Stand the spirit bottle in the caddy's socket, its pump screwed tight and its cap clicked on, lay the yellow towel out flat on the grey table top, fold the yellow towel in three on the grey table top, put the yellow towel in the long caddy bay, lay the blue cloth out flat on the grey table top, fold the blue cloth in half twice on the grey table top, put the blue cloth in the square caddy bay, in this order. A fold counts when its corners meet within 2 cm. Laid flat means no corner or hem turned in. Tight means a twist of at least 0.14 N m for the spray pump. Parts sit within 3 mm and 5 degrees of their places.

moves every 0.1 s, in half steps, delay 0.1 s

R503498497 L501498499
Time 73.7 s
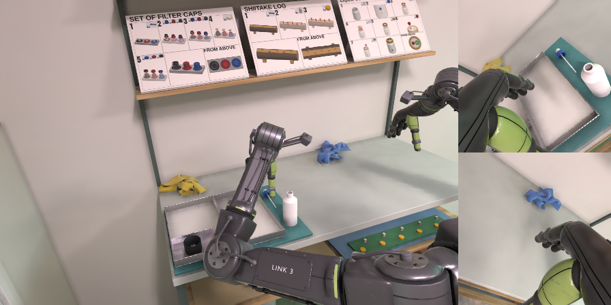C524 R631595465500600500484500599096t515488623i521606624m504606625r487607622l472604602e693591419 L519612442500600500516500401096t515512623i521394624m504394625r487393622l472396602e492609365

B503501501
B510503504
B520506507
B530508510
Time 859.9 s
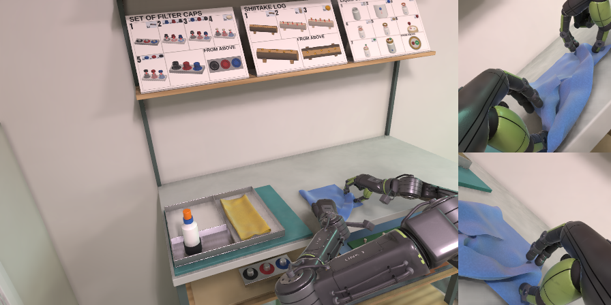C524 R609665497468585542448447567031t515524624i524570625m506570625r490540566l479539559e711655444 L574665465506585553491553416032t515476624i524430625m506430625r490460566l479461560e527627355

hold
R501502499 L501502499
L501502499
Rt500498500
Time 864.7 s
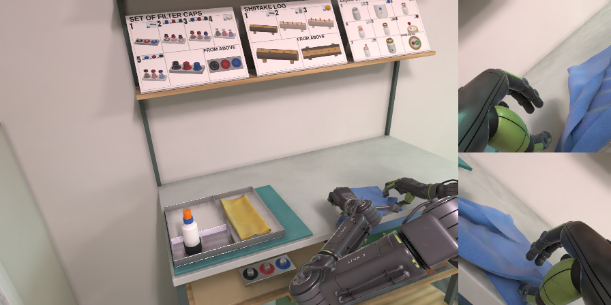C524 R642665486470584545453447570031t515524625i524570625m506570625r490540566l479539559e742653431 L589657470498585553502553415032t516477625i524430625m506430625r490460566l479461560e537641370

R501502499500490500500 L545478538501532499500
R500502500500490500500 L550482540501532499500e499478551
R500500500500490500500 L552486542500530500500
R501500499500490500500 L550494538500526500500
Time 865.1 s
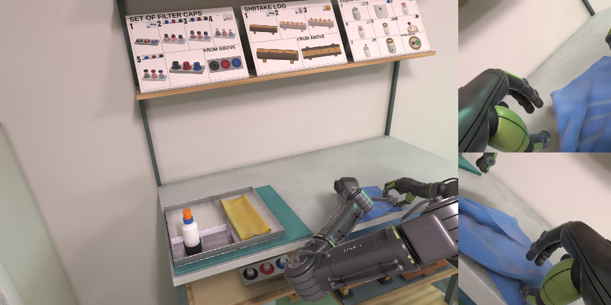C524 R642665486468585542448447567031t515524624i524570625m506570625r490540566l479539559e744650432 L598652478511585552483553417032t515476625i524430625m506430625r490460566l479461560e535636379

R501502499500490500500 L549500536501522499500
R501502499500492500500 L549502536501518499500
R501500499500492500500 L552506536500518500500
R501500499500492500500 L552510533500518500500
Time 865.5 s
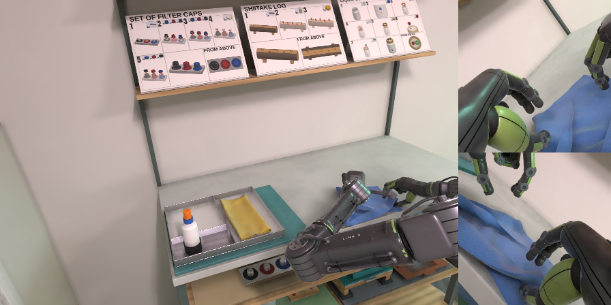C524 R642665486465585540444447563031t515524624i524570625m506570625r490540566l479539559e747648434 L609652487519585549469553421031t515476625i524430625m506430625r490460566l479461560e539635390

R501500499500494500500 L548512529500518500500
R501500499500494500500 L541516525500518500500
R500500497500492500500 L532522522501516499500
R500502497500492500500 L524530516501512499500
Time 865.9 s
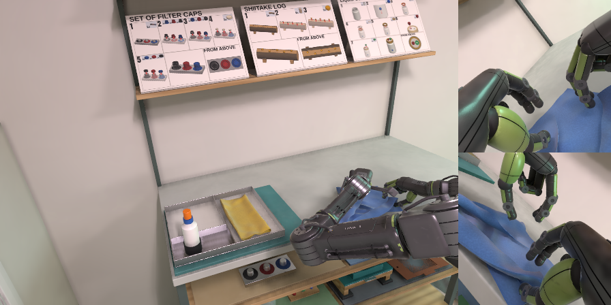C524 R642665486463585538441447561031t515524624i524570625m506570625r490540566l479539559e748645435 L620656494526585546458553426031t515476625i524430625m506430625r490460566l479461560e543633400

R500500497500494500500 L515534510500508500500
R500500497500496500500t499495501 L508532506
R499502499500496500500 L504528504500502500500
L503516500
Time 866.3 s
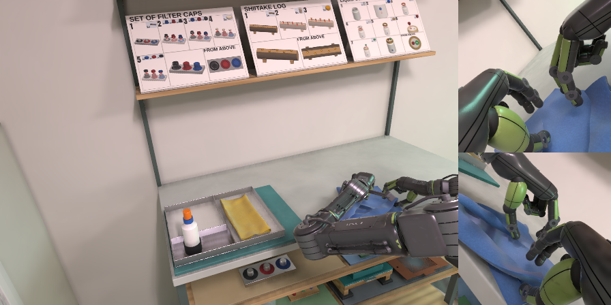C524 R641665486461585536438447558031t515524624i524570625m506570625r490540566l479539559e749644435 L624663497529585544454553429031t515476625i524430625m506430625r490460566l479461560e546633403

hold
Rt500495501
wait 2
R501500499 L499500499
Rt501495501
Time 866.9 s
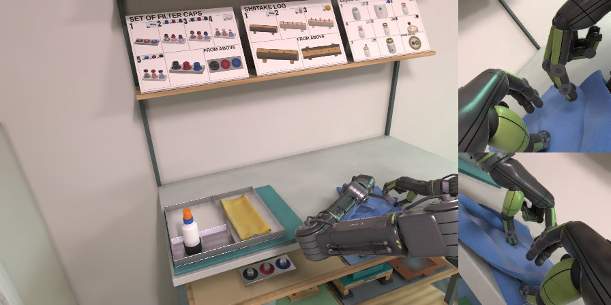C524 R641665485461585535437447557031t514524625i524570625m506570625r490540566l479539559e750643436 L624665497529585544453553429031t515476625i524430625m506430625r490460566l479461560e547634403

L499502499
hold
Rt500495500 L500500497
R499500499 L500502497t500501500
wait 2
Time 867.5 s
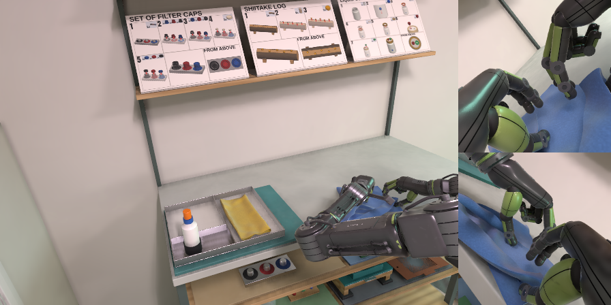C524 R641665486461585535437447557032t515523624i524570625m506570625r490540566l479539559e750643436 L624666497529585544453553429030t515475624i524430625m506430625r490460566l479461560e547634403

Rt501496500
Lt501503500
hold
Rt500497501
L500500500t501504501
L499500504
Rt500497501 L496500510500498500500
R500500500 L491502517500494500500
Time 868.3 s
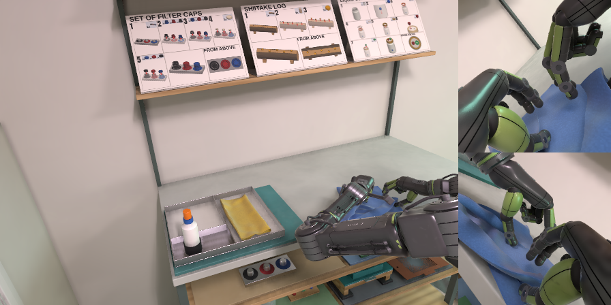C524 R641665485461585535437447557032t515523624i524570625m506570625r490540566l479539559e750643436 L624665498529585544453553429031t516476624i524430625m506430625r490460566l479461560e547634403

Rt501497500 L490502521501494501500
L488502522501494501500t498503500
L487500524500492500500
L487500524500492500500t496504500
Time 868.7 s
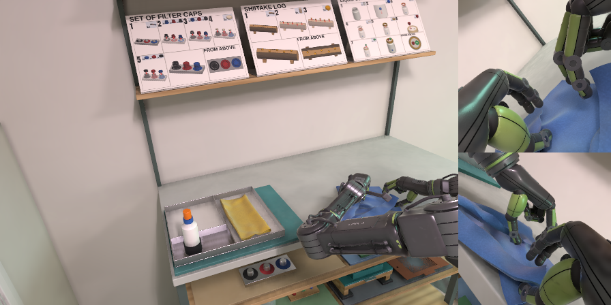C524 R642665486461585535437447557031t516524624i524570625m506570625r490540566l479539559e750643436 L622666502527585545456553427031t517476624i524430625m506430625r490460566l479461560e548634405

R499500499t499497501 L488500522501494499500t496503501
L487500524503494500500
L487502524501492501500
L487502524501492501500t495503500
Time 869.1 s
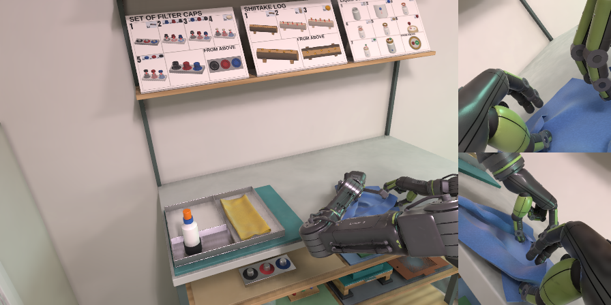C524 R641665486461585535437447557030t515525624i524570625m506570625r490540566l479539559e750643436 L620665507525585547460553425032t517477625i524430625m506430625r490460566l479461560e550635407

R500500500 L487502524501492501500
L487502527500492500500t495503500
Rt499495500 L487500524500494500500
L490500518501496501500t496502500
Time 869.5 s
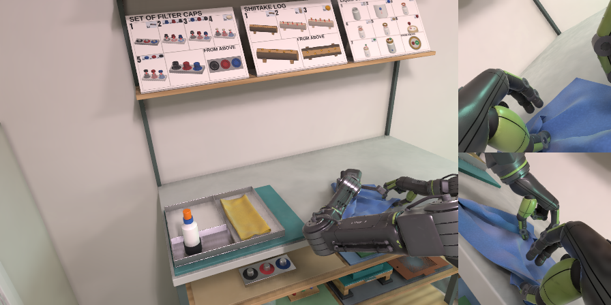C524 R641665486461585535437447557030t515525624i524570625m506570625r490540566l479539559e750643436 L617665513523585548465553423032t515477625i524430625m506430625r490460566l479461560e553635409

Rt499495500 L494500511501496501500
Rt500495501 L497500506
Lt498502500
Rt500495501 L497500500
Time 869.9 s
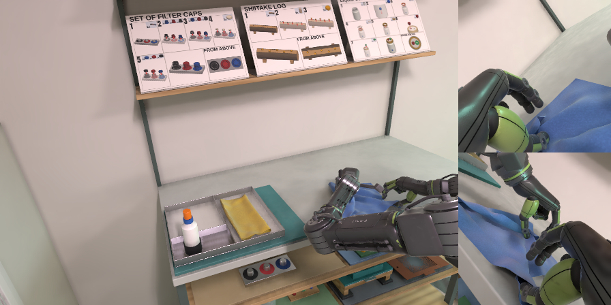C524 R641665486461585535437447557031t515524624i524570625m506570625r490540566l479539559e750643436 L616665515521585548466553422032t513477624i524430625m506430625r490460566l479461560e555635410

Lt499502500
Lt500501500
R499498499
R501490496 L497490497t500501500
R503480492 L496476496500498500500t500501500
R507468493503500500500t500498500 L493462496501496499500t501500500
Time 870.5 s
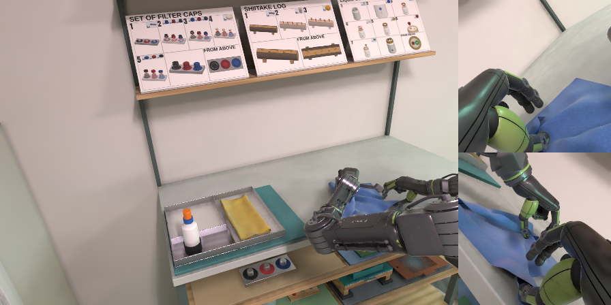C524 R642665486461585535437448558033t515522625i524570625m506570625r490540566l479539559e750643436 L616665515521585548466553422033t513477624i524430625m506430625r490460566l479461560e554635410

R510460493t500503500 L490456493501496499500t501499500
R513458502500500500500 L483462483501494501500t501499500
R517460514497502497500t500504500 L475468471501490501500t501499500
R518464530496506496500 L468476458500490500500
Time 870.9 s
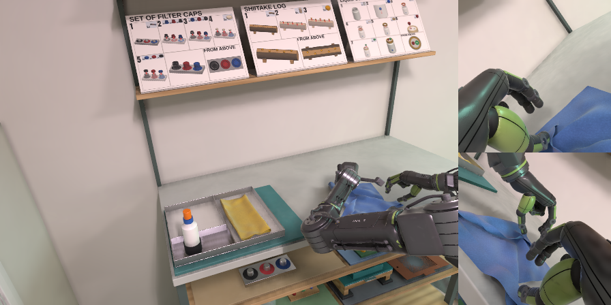C524 R644658485461585536437447557033t515522625i524570625m506570625r490540566l479539559e752639438 L614657514519585550469553421032t514477624i524430625m506430625r490460566l479461560e552634409

R515468541496506496500 L465478450499490499500
R512474547497506497500 L463484444500490500500
R509480547497506497500 L463488441500490500500
R502486545496506496500 L468492444497490500500
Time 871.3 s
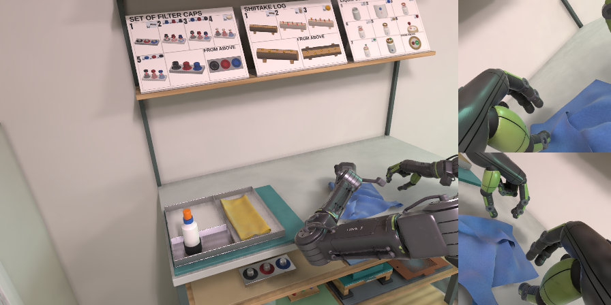C524 R647651494465587535438451561031t515524625i524570625m506570625r490540566l479539559e753633443 L606653504515585551475553419032t515477624i524430625m506430625r490460566l479461560e546636400

R494494545496506496500 L473496451497490500500
R485502548497506497500 L477500456496490501500
R481508552497506497500 L478502457493490501500e481494471
R478512555497506497500 L479504459493490501500
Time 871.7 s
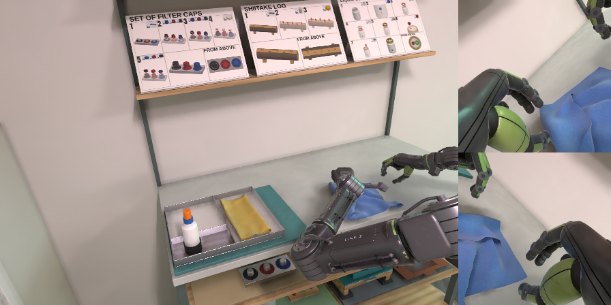C524 R647650504469589534440454565031t515524625i524570625m506570625r490540566l479539559e748632448 L600652493511586550482552416032t515477624i524430625m506430625r490460566l479461560e541638391

R475514555497508497500 L479506459493492501500
R474516553497508497500 L482510462493492501500
R472516552497508497500e451502527 L482514464493490501500
R472518546497508497500 L485518470490490501500
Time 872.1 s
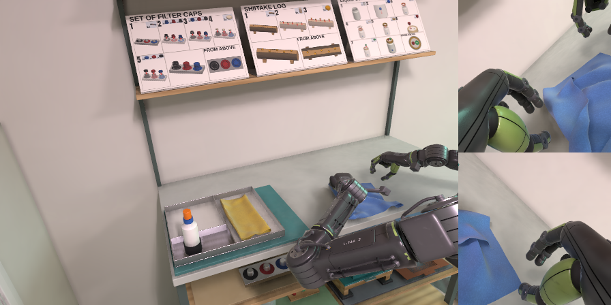C524 R641654517473591532442458570031t515524625i524570625m506570625r490540566l479539559e738634453 L595654485507588546487547413032t515477624i524430625m506430625r490460566l479461560e538637385

R472522543497508497500 L488522476489492503500
R475528532497506497500 L492528480490494501500
R480532522497504497500 L493536484490496501500
R489532511 L496536487493498501500
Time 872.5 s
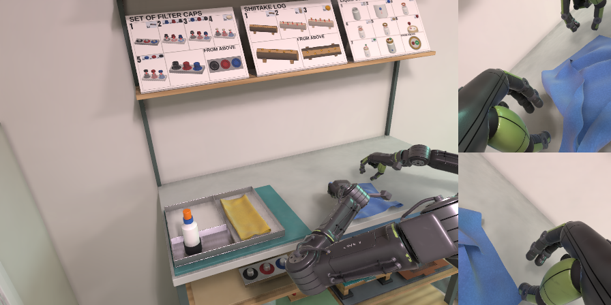C524 R635660526476592531445461574031t515524625i524570625m506570625r490540566l479539559e728635458 L592660479504591540492540409032t515477624i524430625m506430625r490460566l479461560e537638381

R494526503501502499500 L499528493
R499516499 L501516496
R501506499
hold
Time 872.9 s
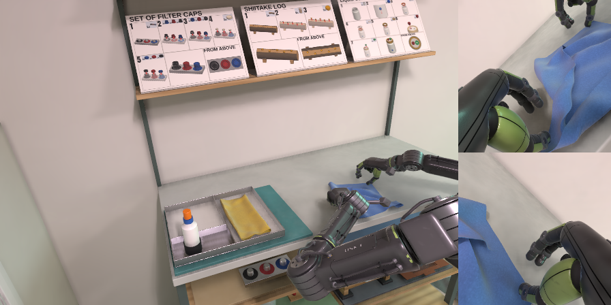C524 R634666528478593531445462575031t515524625i524570625m506570625r490540566l479539559e724637457 L591666478503593537493537408032t515477624i524430625m506430625r490460566l479461560e538640379

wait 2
L500500497
hold
R500500497 L501502499
R500502497
R501502499
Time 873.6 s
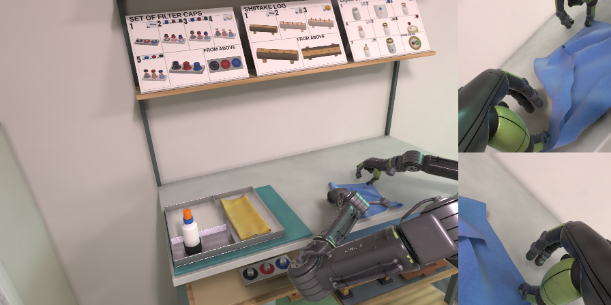C524 R634666528478592531446462575031t515524625i524570625m506570625r490540566l479539559e725638457 L591666477503593538493538408031t515476624i524430625m506430625r490460566l479461560e538640379

hold
R500502500t501499499
Rt501498499
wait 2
Lt501502501
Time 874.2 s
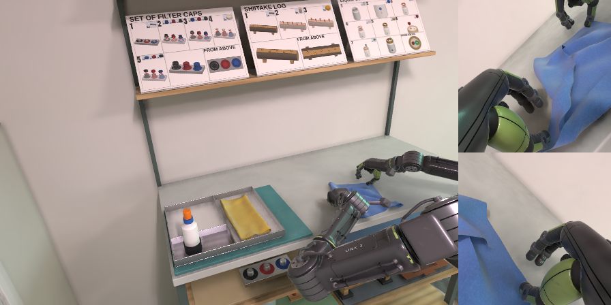C524 R634666528478592531446462575030t515525623i524570625m506570625r490540566l479539559e724638457 L591666477503593537493537408031t515476624i524430625m506430625r490460566l479461560e538640379

R500500503t500497501 L500500497500498500500
R497500508 L499500496
R494502514 L499502496500498500500
R491502520 L497502494500496500500
R491502522 L496500493500494500500
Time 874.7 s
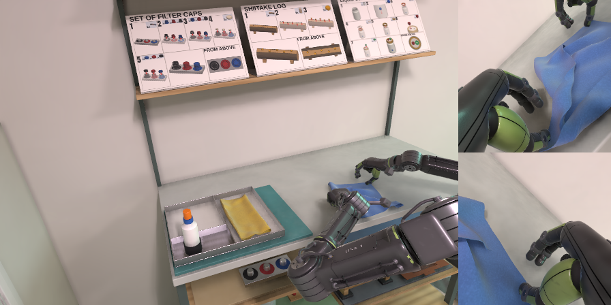C524 R633666530478592531446462575031t515524624i524570625m506570625r490540566l479539559e723637458 L591666477502593537494537407030t516474624i524430625m506430625r490460566l479461560e538640379

R491502522t500498501 L494500491500494500500t499504500
R491500522 L494500491t499505500
R488500522 L494500491500496500500t498505500
R488502522t500498501 L493500493500494500500t498505501
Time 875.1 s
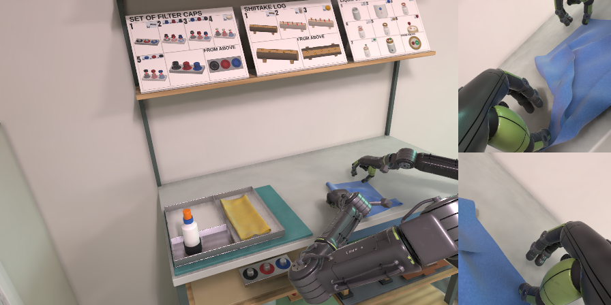C524 R631666535478593531445462575031t515524624i524570625m506570625r490540566l479539559e719636460 L590666476501593537497537407030t516475624i524430625m506430625r490460566l479461560e538641378

R488502522 L493502493t498505501
R488500522 L493502493500496500500
R488502522t500498500 L492502491500494500500
R487502521 L492502491500494500500
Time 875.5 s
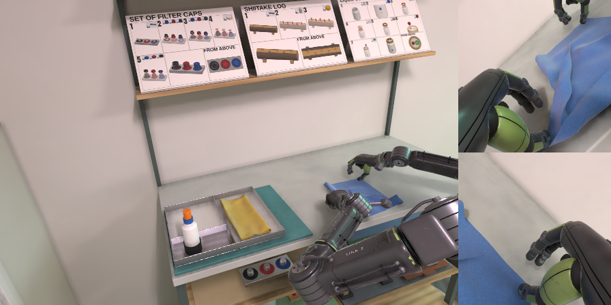C524 R628666540478593531445462575031t515523625i524570625m506570625r490540566l479539559e714634462 L589666475500593538501538407031t516476624i524430625m506430625r490460566l479461560e538641377

R486500520 L492502491500496500500t498505500
R484500518 L490500490501496501500t497506500
R484500518 L489500491501496501500
R486500514t500499500 L490500493500496500500
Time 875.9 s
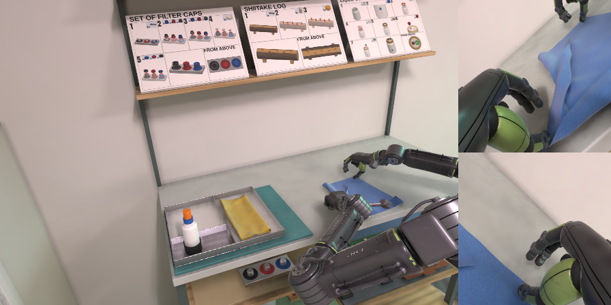C524 R625666544478593531445462575032t515523625i524570625m506570625r490540566l479539559e709632464 L587666473499593538504538408032t515476624i524430625m506430625r490460566l479461560e537641375

R489500511 L494502494499496501500t498504501
R494500506 L497502494
Lt498503501
Rt500499500 L499502499500500500500
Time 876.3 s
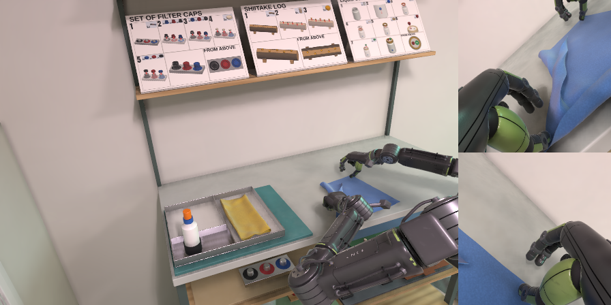C524 R622666547478593531445462575032t515523625i524570625m506570625r490540566l479539559e705631465 L585666472497593538506538408032t515477624i524430625m506430625r490460566l479461560e537641374

Rt500500499
Rt499500500
R500496500499500501500 L500492500
R503490500 L499478501t499504500
R503486500499498504500 L499462504t500501500
